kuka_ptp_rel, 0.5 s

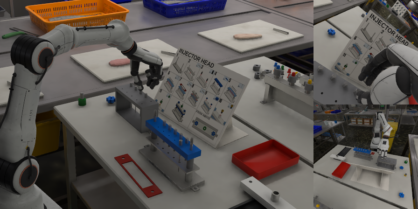R joints -15 13 89 -38 50 25, 722 136 1027, 6 -1 -100, 98 -18 7, 24, tips 21 44 177, 34 89 178, 9 89 178, -14 57 94, -30 56 84. Torso joints 401. Base. Camera -425 -1088 1811, 62 63 -46, 72 -69 4

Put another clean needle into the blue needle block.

PTP_REL {A1 0.18, A2 0.01, A3 -0.09, A4 0.19, A5 0.01, A6 -0.31}
